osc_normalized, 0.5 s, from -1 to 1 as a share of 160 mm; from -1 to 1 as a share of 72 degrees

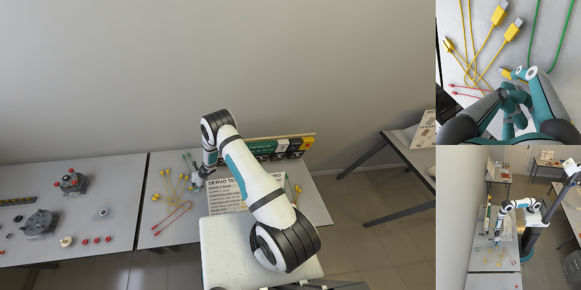R 477 267 842, -2 46 -89, -56 -74 -37, 24, tips 0 32 89, 20 -7 146, -1 -8 125, -12 17 147, 16 5 105. Base. Camera 16 178 1875, 59 -9 -80, -14 -99 0

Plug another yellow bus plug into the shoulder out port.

[-0.001, 0.037, -0.132, -0.001, 0.001, 0.006, 0.63, 0.000, 0.000, 0.000, 0.000, 0.000, 0.000, 0.000, 0.000, 0.000, 0.000, 0.000, 0.000, 0.000, 0.000, 0.000, 0.000, 0.000, 0.000]
